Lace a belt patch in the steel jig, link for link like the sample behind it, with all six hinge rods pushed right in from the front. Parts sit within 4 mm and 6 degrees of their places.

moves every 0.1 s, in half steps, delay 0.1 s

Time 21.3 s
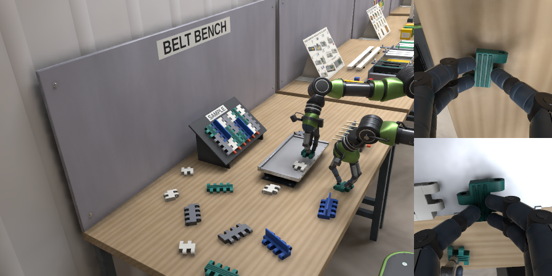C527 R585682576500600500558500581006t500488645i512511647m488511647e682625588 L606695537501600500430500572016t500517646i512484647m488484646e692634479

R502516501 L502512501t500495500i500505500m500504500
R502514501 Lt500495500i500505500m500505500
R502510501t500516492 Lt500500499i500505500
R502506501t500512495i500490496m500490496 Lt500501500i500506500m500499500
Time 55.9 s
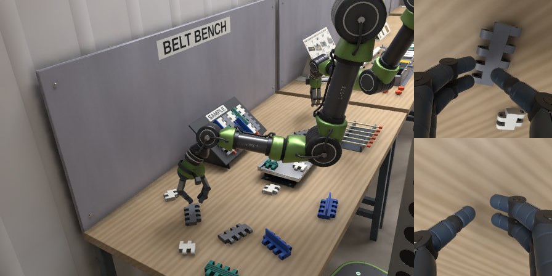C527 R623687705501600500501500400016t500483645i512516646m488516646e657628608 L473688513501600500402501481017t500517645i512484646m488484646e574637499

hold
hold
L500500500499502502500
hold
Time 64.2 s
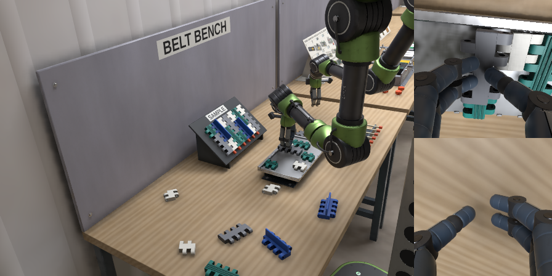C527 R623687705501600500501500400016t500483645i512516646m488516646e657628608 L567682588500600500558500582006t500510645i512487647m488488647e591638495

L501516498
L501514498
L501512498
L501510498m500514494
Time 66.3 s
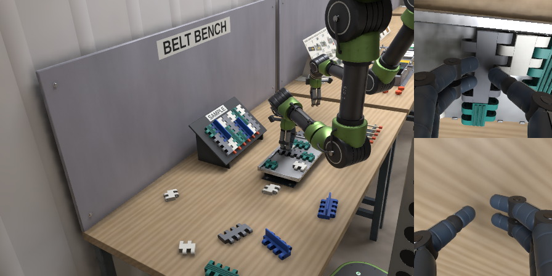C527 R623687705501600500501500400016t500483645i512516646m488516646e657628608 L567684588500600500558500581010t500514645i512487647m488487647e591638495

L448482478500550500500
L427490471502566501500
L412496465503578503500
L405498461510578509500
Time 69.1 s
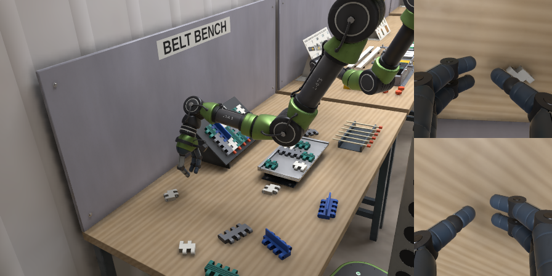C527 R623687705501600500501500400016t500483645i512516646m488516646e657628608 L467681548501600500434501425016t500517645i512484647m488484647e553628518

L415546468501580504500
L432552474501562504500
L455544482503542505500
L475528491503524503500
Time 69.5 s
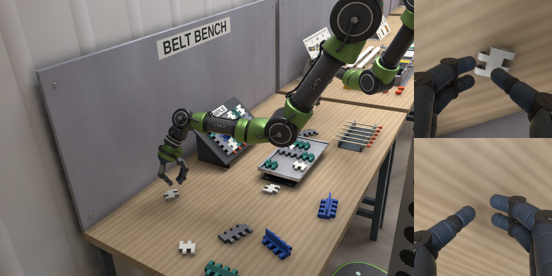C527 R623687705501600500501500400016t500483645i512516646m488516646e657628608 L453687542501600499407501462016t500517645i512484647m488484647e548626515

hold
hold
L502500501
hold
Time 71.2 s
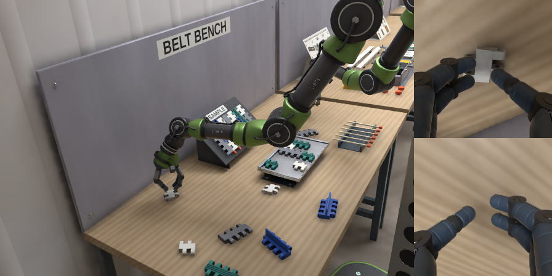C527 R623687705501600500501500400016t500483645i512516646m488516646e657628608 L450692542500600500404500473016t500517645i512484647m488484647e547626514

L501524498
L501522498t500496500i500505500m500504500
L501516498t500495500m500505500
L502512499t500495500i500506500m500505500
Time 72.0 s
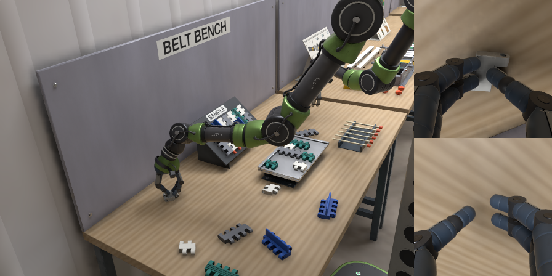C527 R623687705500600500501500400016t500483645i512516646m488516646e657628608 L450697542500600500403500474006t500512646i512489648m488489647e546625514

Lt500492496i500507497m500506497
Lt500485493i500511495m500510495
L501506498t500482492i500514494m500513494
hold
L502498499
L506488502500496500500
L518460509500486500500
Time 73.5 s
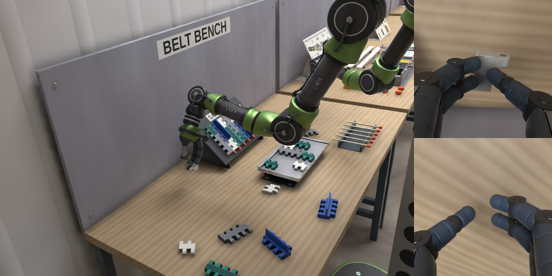C527 R623687705501600500501500400016t500483645i512516646m488516646e657628608 L474673556497600502443500418006t500512646i512490647m488490647e555628520

L613492573537434531500
L613498573553438533500
L613500573567434530500
L610500568576422516500
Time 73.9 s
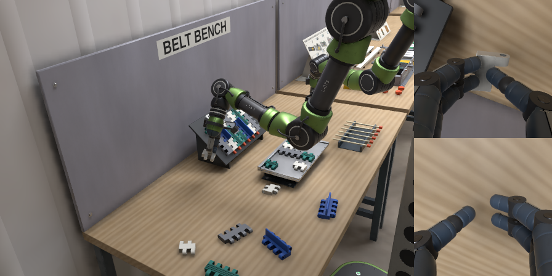C527 R623687705501600500501500400016t500483645i512516646m488516646e657628608 L489671567480597515473510404006t500512646i512490647m488490647e567633518

L605502565581414499500
L598500559578406479500
L592500553574402463500
L591500549563400448500
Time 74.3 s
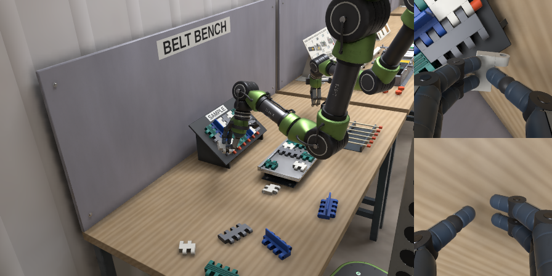C527 R623687705501600500501500400016t500483645i512516646m488516646e657628608 L508671580461582542522553418006t500512646i512490647m488490647e580637508

L590500542556400438500
L595500541542402428500
L598498542529402423500
L606496546511406418500
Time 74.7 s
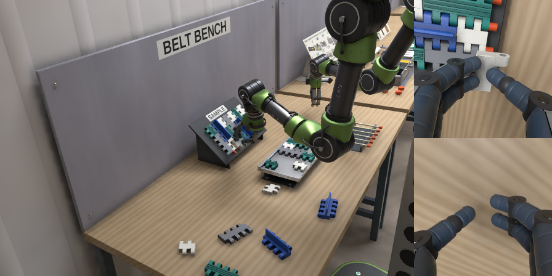C527 R623687705501600500501500400016t500483645i512516646m488516646e657628608 L522671588462581545575555463006t500512646i512490647m488490647e583638505

L613496550495412416500
L620496554477422422500
L625498558464432433500
L627496560456438447500
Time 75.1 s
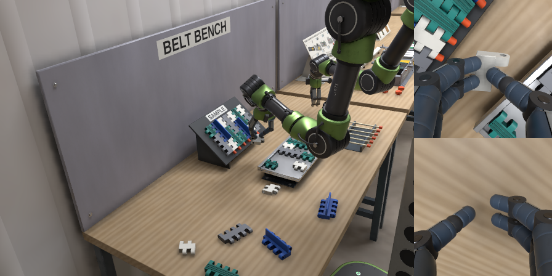C527 R623687705501600500501500400016t500483645i512516646m488516646e657628608 L540671596483595527598516506006t500512646i512490647m488490647e581637509

L626496562456438462500
L626496562468430473500
L624498564481418485500
L619502560494412492500
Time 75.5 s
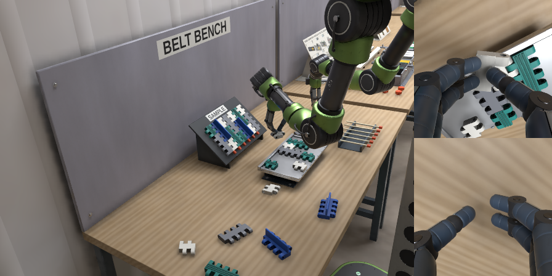C527 R623687705501600500501500400016t500483645i512516646m488516646e657628608 L560671606498600502592501540006t500512646i512490647m488490647e579635520

L609508558501414496500
L585526545502430499500
L560544532502450499500
L533548517502472499500
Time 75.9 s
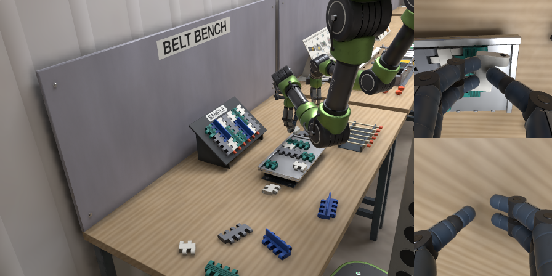C527 R623687705501600500501500400016t500483645i512516646m488516646e657628608 L577673615500600499565501576006t500512646i512490647m488490647e584635520

L514540508
L504524501
L501512498502498501500
L501504496
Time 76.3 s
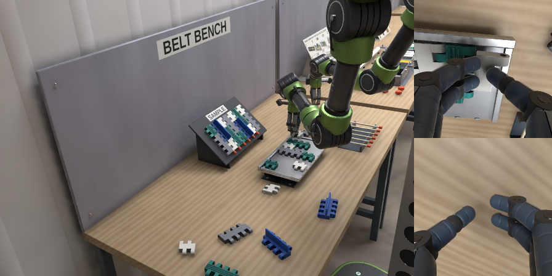C527 R623687705501600500501500400016t500483645i512516646m488516646e657628608 L580680617500600499558500581006t500512646i512490647m488490647e586636518

L501500496502500501500
hold
hold
L499500498
L497504497
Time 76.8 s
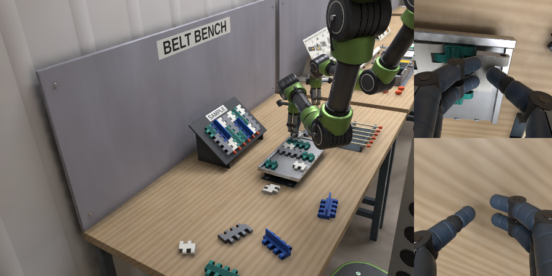C527 R623687705501600500501500400016t500483645i512516646m488516646e657628608 L580680616500600500558500581006t500512646i512490647m488490647e586636518

L497510495
L499514496
L501516496501500502500
L501516498
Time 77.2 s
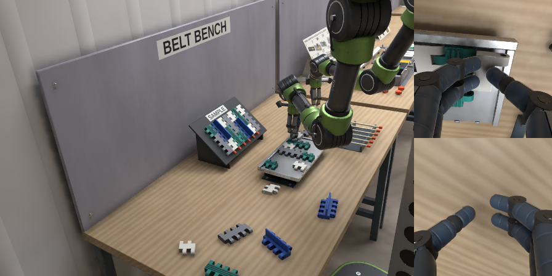C527 R623687705501600500501500400016t500483645i512516646m488516646e657628608 L580681616500600500558500581006t500512646i512490647m488490647e586636517

L501516498
L499516498500500500500
L499512498
L499510498
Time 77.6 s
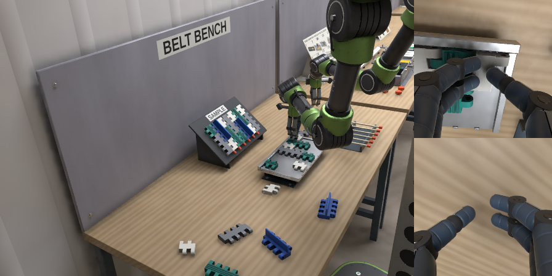C527 R623687705501600500501500400016t500483645i512516646m488516646e657628608 L580684616499600501558500581006t500512646i512490647m488490647e586636517

Lt500487494i500510495m500510495
Lt500496498i500503498m500503498
Lt500501499i500498499m500498499
Lt500502500m500498500
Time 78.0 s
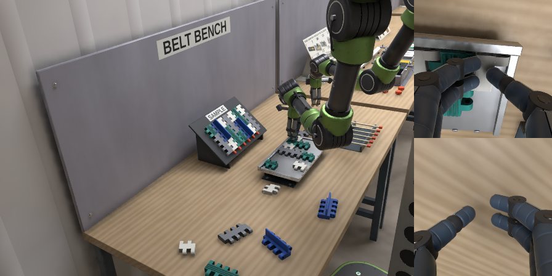C527 R623687705501600500501500400016t500483645i512516646m488516646e657628608 L579685616499600500558500581006t500512645i512489647m488489646e586636517

Li500497500m500497500
Lt500503500m500498500
Li500499500
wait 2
Lt500499500
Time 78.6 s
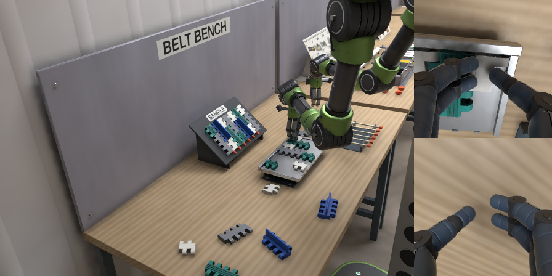C527 R623687705501600500501500400016t500483645i512516646m488516646e657628608 L579686616499600500558500581010t500514645i512487646m488487646e586636517

hold
Lm500500501
hold
hold
L499500496
L499502496
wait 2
L499492496m500498500
L498484493t500500501m500498501
L490474485500498500500
L477470469500496500500t500503500i500497500m500497500
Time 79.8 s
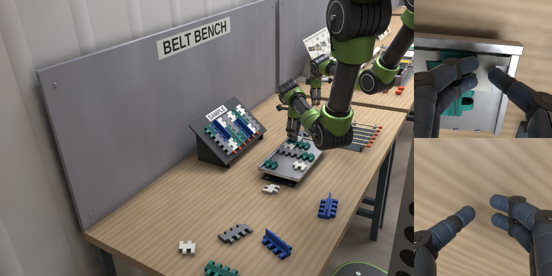C527 R623687705501600500501500400016t500483645i512516646m488516646e657628608 L579685616499600500558500581010t500514645i512487646m488487647e586636517

L456478441500494500500
L434486414500490500500
L417496391500488500500
L407498381500486500500
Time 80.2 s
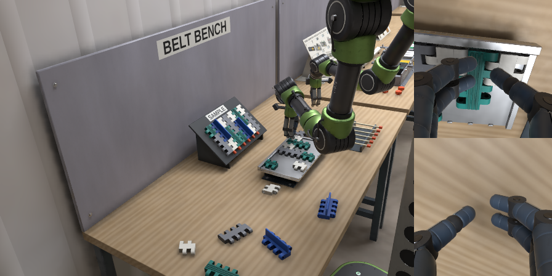C527 R623687705500600500501500400016t500483645i512516646m488516646e657628608 L573681609499600500556500583015t500517645i512485646m488484647e586637511

L402500375500486500500
L401498373500486500500
L401500373498486499500
L401500373498486501500
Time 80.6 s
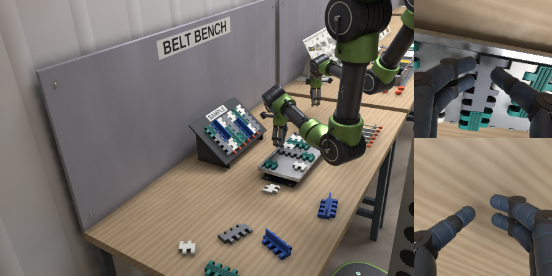C527 R623687705500600500501500400016t500483645i512516646m488516646e657628608 L558681589500600501549499587016t500517645i512484646m488484647e589638498

L401500373498486501500
L400500370499484502500
L400500370500484500500
L400500370498484501500
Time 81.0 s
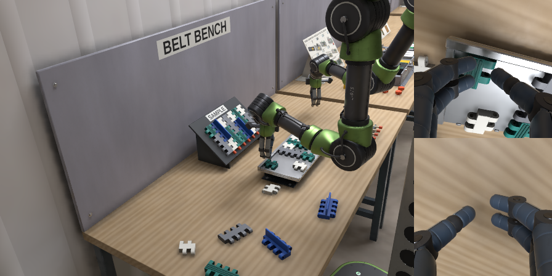C527 R623687705500600500501500400016t500483645i512516646m488516646e657628608 L542681569500600501542499591016t500517645i512484646m488484647e595638492

L401500373498486501500
L401500373498486501500
L399500372498486499500
L400500370498486499500
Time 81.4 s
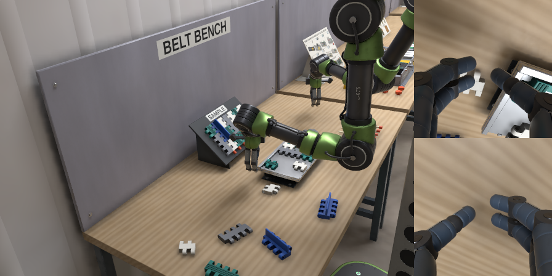C527 R623687705500600500501500400016t500483645i512516646m488516646e657628608 L526681548500600501534499594016t500517645i512484646m488484647e597638493

L398500370498486501500
L400500370498486501500
L400498370498486501500
L400498370498484499500
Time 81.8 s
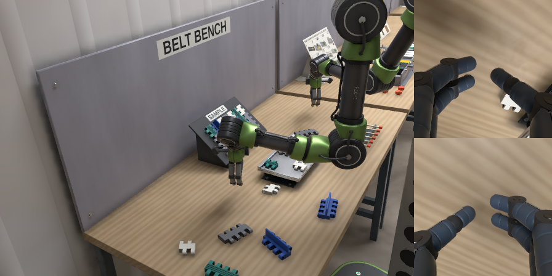C527 R623687705501600500501500400016t500483645i512516646m488516646e657628608 L512681530500600501527499596016t500517645i512484646m488484647e589638496

L398498370498484499500
L398498370498484501500
L398498370498486501500
L399500372498486501500
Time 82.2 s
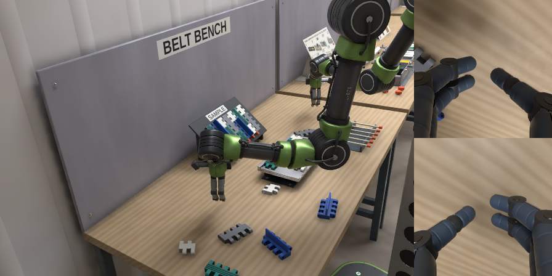C527 R623687705501600500501500400016t500483645i512516646m488516646e657628608 L493681507501600501518498598016t500517645i512484646m488484647e575637495

L399506372498486499500
L402516375498486499500
L411534384498486499500
L425550400498488501500
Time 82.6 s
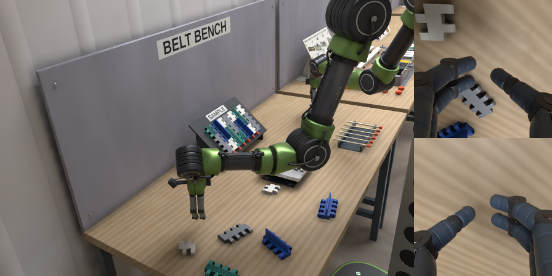C527 R623687705501600500501500400016t500483645i512516646m488516646e657628608 L477683487501600501510499599016t500517645i512484646m488484647e558633489

L447550426
L469538455
L485520478499498502500
hold
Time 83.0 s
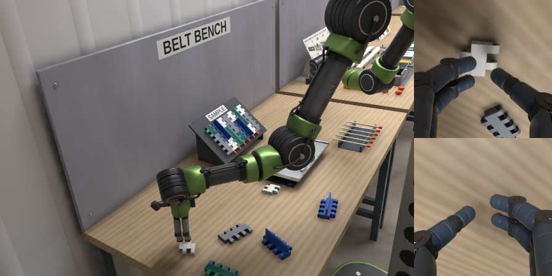C527 R623687705501600500501500400016t500483645i512516646m488516646e657628608 L467690473501600501505499600016t500517645i512484646m488484647e547627482

hold
hold
hold
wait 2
L503498503
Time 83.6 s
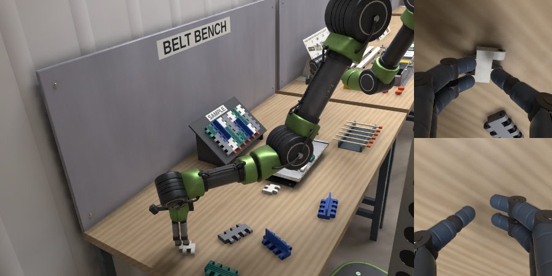C527 R623687705501600500501500400016t500483645i512516646m488516646e657628608 L466691472500600501504499600016t500517645i512484646m488484647e546626481

hold
hold
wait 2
L502504499
L502508499
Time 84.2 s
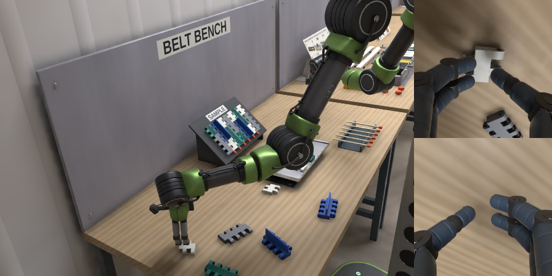C527 R623687705501600500501500400016t500483645i512516646m488516646e657628608 L466691472500600501504499600016t500517645i512484646m488484647e546626481

L505516497498500501500
L504522499
L504524499
L502522501500500500500t500496500i500504500m500505500
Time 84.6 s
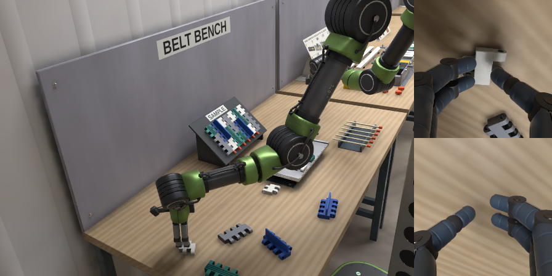C527 R623687705501600500501500400016t500483645i512516646m488516646e657628608 L466694472500600500504500600016t500517645i512484646m488484647e546626482

L502516499i500505500
L502512499t500496500m500506500
Lt500495500i500505500m500506500
Li500505500m500505500
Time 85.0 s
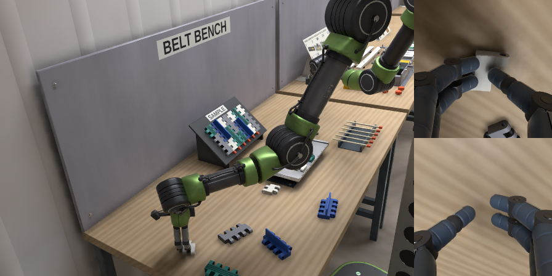C527 R623687705501600500501500400016t500483645i512516646m488516646e657628608 L466697472500600500504500600009t500514645i512488646m488488647e546626481

Lt500498500i500505500m500506500
L502506501i500501499m500502499
Lt500493497i500505497m500506497
Lt500486494i500510495m500510495
Lt500483492i500513494m500514494
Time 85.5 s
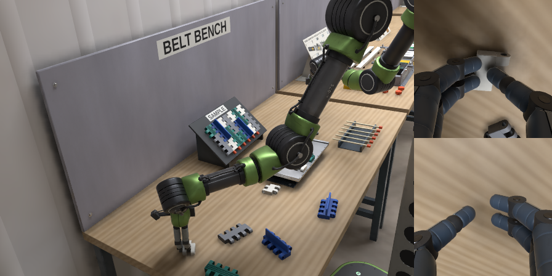C527 R623687705501600500501500400016t500483645i512516646m488516646e657628608 L466697472500600500504500600006t500513646i512489647m488490647e546626481

hold
L504498501
L505486503
L518460519500504500500
L534432538500506500500
L560412570499510502500
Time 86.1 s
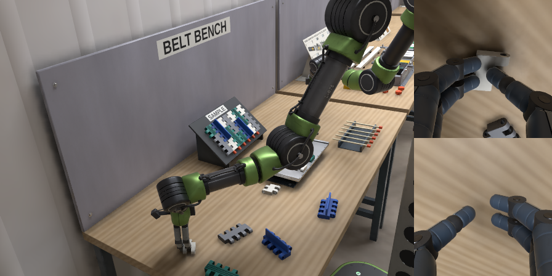C527 R623687705501600500501500400016t500483645i512516646m488516646e657628608 L466695473500600500505500600006t500512646i512489647m488490647e547627482

L580404596501512502500
L598420615501514504500
L606442625501514504500
L611468630501516502500
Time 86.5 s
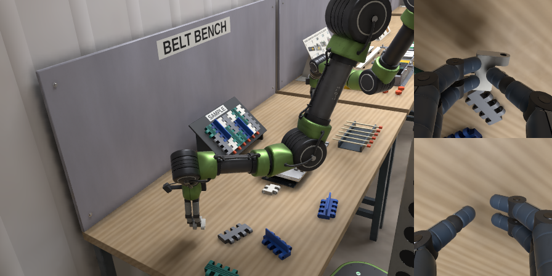C527 R623687705501600500501500400016t500483645i512516646m488516646e657628608 L477681486499600500511500599006t500512646i512489647m488490647e560633489

L611484630501520498500
L611494630501522496500
L609498630502524494500
L609498630502522494500
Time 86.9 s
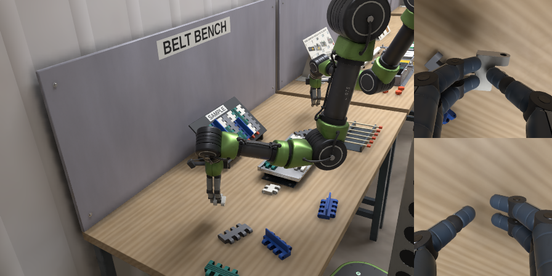C527 R623687705501600500501500400016t500483645i512516646m488516646e657628608 L494677507498600499521501598006t500512646i512489647m488490647e576637495

L609498630501522496500
L609498628501520498500
L609500628502520499500
L609500628502520499500
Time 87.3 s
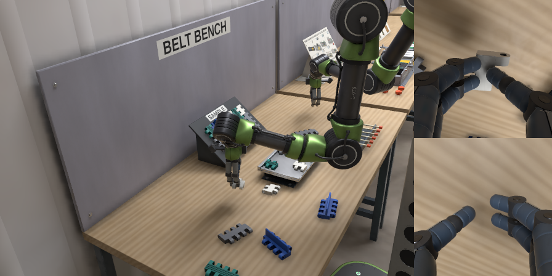C527 R623687705501600500501500400016t500483645i512516646m488516646e657628608 L511677528500600499532501595006t500512646i512489647m488490647e589638497

L609500630502520499500
L609500630502520499500
L609500630502518499500
L609500630502518499500
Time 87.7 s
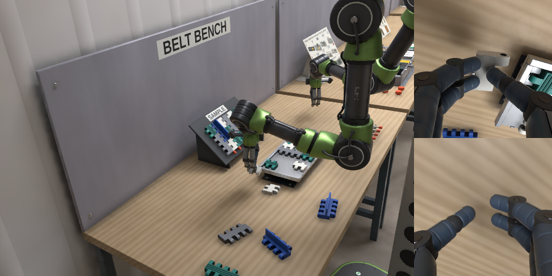C527 R623687705501600500501500400016t500483645i512516646m488516646e657628608 L529677549500600499543501590006t500512646i512489647m488490647e595638493

L609500630502518499500
L604500624502518499500
L596500614502518499500
L578500591502514499500
